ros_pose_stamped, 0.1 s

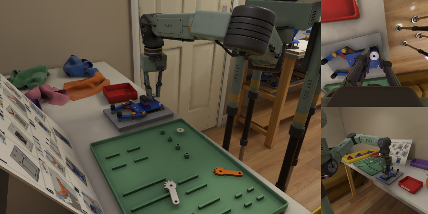R 483 -302 65, 0 0 -100, -85 53 0, 22. Camera 1118 265 436, -68 -57 -45, -64 76 1
pose: {position: {x: 0.4829, y: -0.3017, z: 0.0647}, orientation: {x: 0.487, y: -0.874, z: 0.001, w: 0.001}}
gripper: {position: 0.0224}

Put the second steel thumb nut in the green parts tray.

pose: {position: {x: 0.4830, y: -0.3017, z: 0.0677}, orientation: {x: 0.487, y: -0.874, z: 0.001, w: 0.001}}
gripper: {position: 0.0166}
